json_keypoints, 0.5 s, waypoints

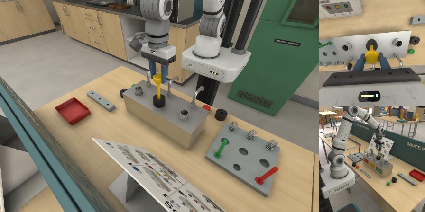R 553 29 260, 0 0 -100, 0 -100 0, 40. Base. Camera 903 322 556, -55 -46 -70, -63 78 -2
{"arm": {"points": [553.2, 28.8, 380.1, 553.2, 59.2, 260.2, 553.2, -1.1, 260.1]}, "base": [0.0, 0.0, 0.000]}

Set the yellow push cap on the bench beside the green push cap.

{"arm": {"points": [553.1, 28.7, 395.3, 553.2, 54.2, 275.3, 553.2, 3.8, 275.2]}, "base": [-0.1, 0.0, 0.000]}
